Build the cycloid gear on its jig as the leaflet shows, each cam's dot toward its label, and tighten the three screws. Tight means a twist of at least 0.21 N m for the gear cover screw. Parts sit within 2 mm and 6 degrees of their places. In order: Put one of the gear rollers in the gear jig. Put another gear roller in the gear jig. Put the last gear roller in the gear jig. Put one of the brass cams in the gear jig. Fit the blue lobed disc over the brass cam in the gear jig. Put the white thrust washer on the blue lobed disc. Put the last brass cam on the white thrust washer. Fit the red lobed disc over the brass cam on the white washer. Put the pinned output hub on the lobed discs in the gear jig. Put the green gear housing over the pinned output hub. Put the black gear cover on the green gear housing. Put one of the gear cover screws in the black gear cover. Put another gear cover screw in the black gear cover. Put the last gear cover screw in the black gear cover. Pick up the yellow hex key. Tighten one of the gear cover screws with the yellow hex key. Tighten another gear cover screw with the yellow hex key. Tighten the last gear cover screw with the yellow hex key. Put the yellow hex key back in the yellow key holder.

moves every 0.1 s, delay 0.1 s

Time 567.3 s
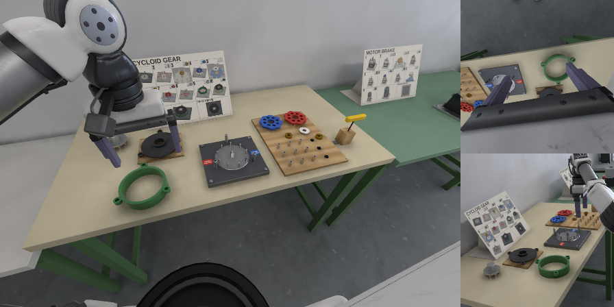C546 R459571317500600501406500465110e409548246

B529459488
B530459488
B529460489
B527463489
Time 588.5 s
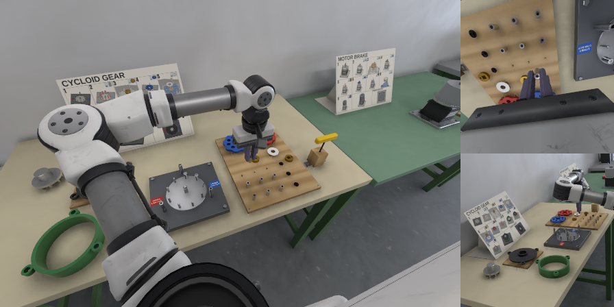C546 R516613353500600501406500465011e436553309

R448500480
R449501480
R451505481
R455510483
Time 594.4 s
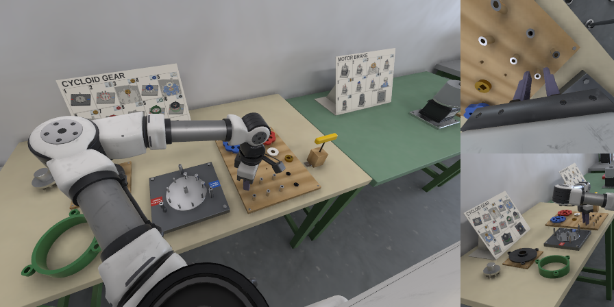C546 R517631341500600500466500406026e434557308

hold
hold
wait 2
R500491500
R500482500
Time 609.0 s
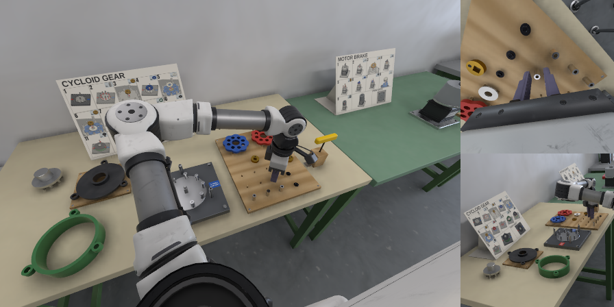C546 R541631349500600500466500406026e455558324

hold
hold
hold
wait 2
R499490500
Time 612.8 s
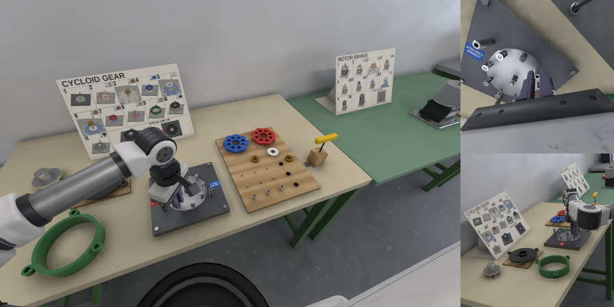C546 R463626320500600500466500406011e406566249

R500507500500500500515
R500504500500500500509
hold
hold
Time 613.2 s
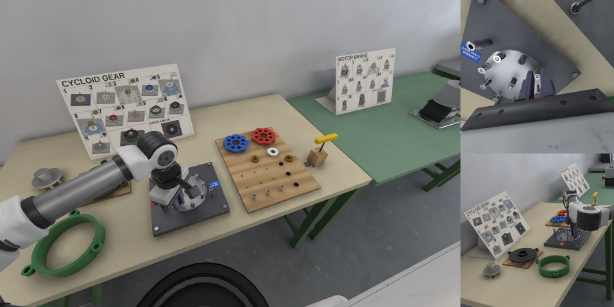C546 R463628320500600500466500406013e406567249

hold
hold
hold
R500500500500500500504
hold
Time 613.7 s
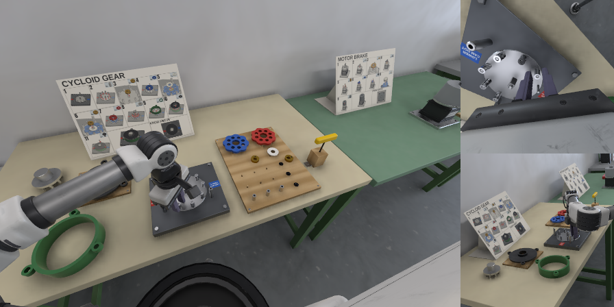C546 R463628320500600500466500406020e406567249

hold
R500490500
R501480500
R507476501500497500500
R515478503500492500505
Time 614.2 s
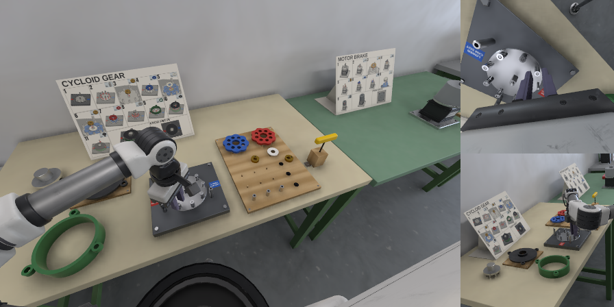C546 R463624320500600500466500406020e407565249

R530485505500484500500
R543493507500477500500
R550498508500474500500
R551500509500473500500
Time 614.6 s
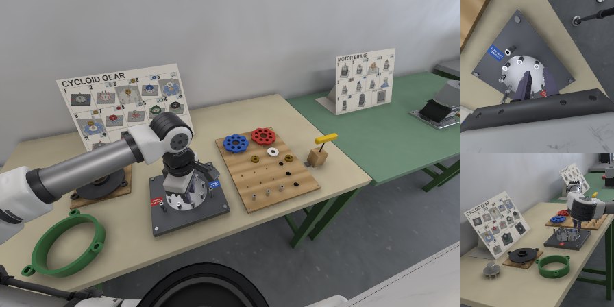C546 R475617322500600500488500401025e409558260

R551500508500473500500
R551500508500473500500
R551500509500473500500e527495553
R551502509500473499504e528506553
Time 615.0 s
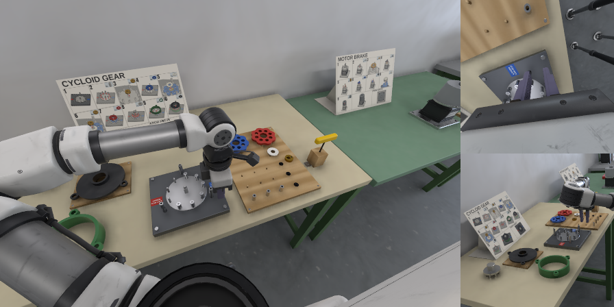C546 R497617325499600500527500404025e419548282

R548508508501475499500e531503547
R541514507501478500500
R527519504500485500500
R513519502500493499497
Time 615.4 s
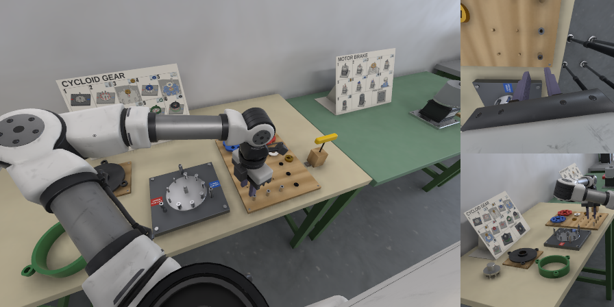C546 R517620329499600500559500420029e432548302

R504513501
hold
hold
hold
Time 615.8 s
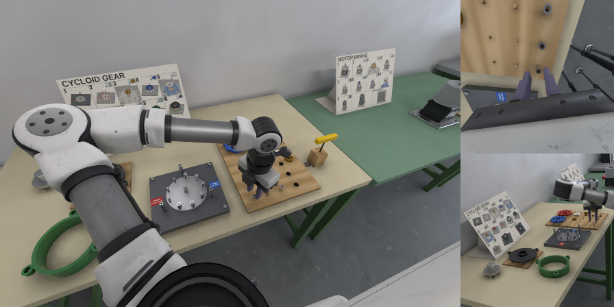C546 R521626329500600500564500423026e435550306

hold
hold
R501505499
R501510498
R501512498
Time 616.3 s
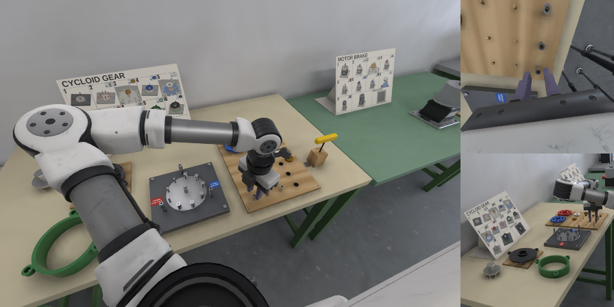C546 R521627329500600500564500423026e435550306

R500511499
R500506500
R500502500
hold
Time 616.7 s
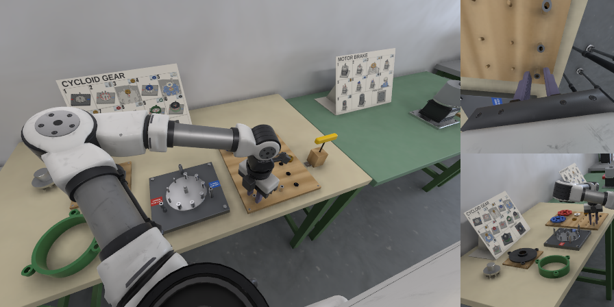C546 R521631329500600500564500423026e435552308

R500500500500499500474
hold
hold
hold
hold
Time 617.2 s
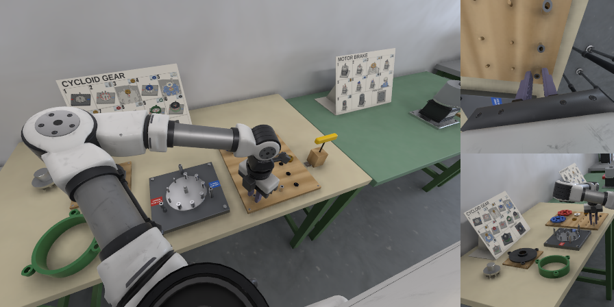C546 R521631329500600500565500424013e435552308

hold
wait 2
R500490500
R500480500
R497473500
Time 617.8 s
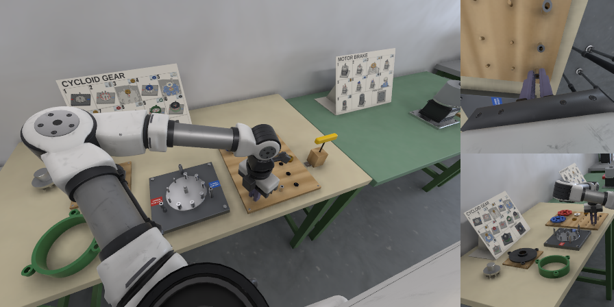C546 R521629329500600500565500424010e435551307

R492470499e492499490
R479471499e480510482
R464476498e471510469
R453485497e467508459
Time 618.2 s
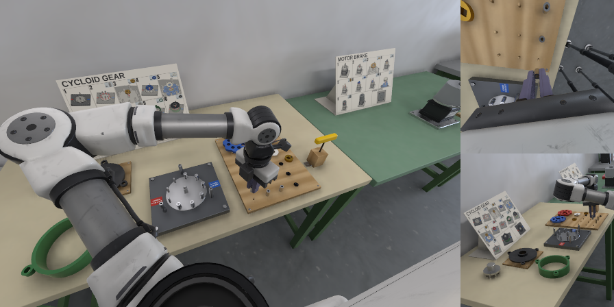C546 R517617329501600500565500424010e430550302

R449494496
R447499497
R447500497
R448500496e481504450
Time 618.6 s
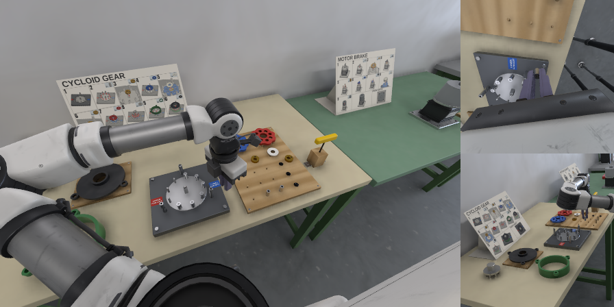C546 R496613327501600500565500424010e417555282

R448500497e485502451
R448500497
R448501497
R450506497
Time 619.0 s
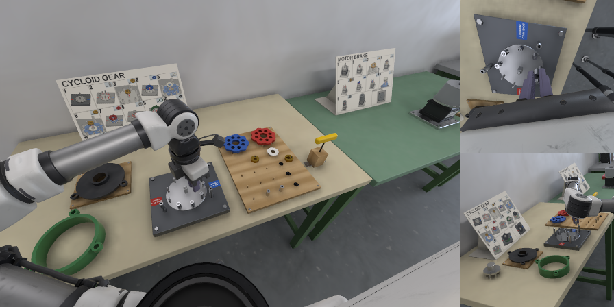C546 R474613326501600500565500424010e409557262

R456511497
R471517498
R486518500
R496512500
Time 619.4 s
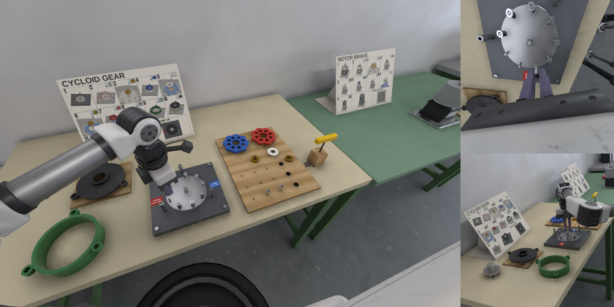C546 R456617325501600500565499424010e407563248

hold
R501501500
hold
hold
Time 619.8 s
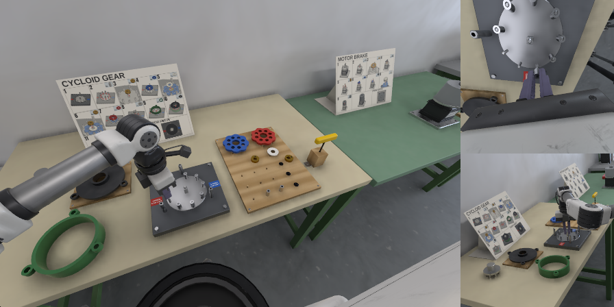C546 R454620325500600500565500424010e407564248

R500502500
R500504500
R500506500
R500506500
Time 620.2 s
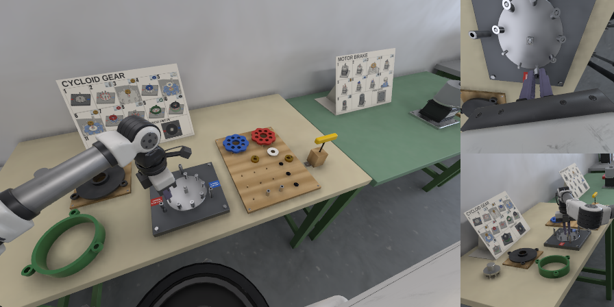C546 R454621325500600500565500424010e407565248

R500507500
R500507500
R500507500
R500507500
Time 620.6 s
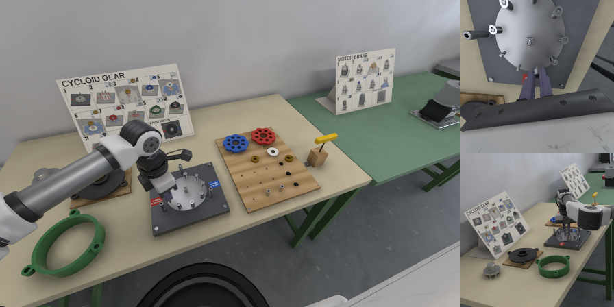C546 R454624325500600500565500424010e406566248

R500508500
R500508500500501500515
R500505500500501500510
hold
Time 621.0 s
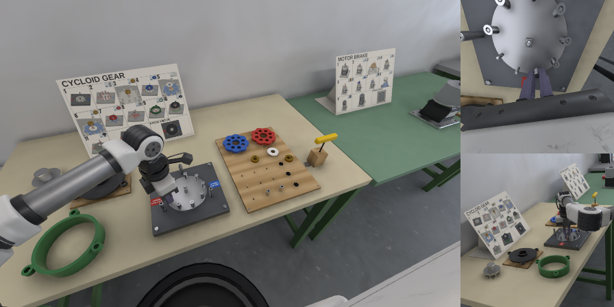C546 R454628325500600500565500424010e406568248

hold
hold
hold
hold
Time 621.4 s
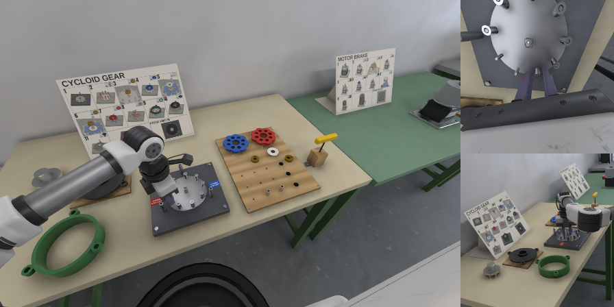C546 R454628325500600500564500423020e406568248

hold
R500490500
R501480500
R506476501
R515478502500500500504
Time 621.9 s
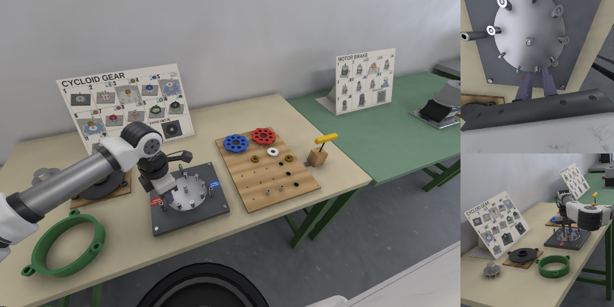C546 R455624325500600500564500423020e406566248

R529485503
R542493504
R549498506
R551500506500500500506
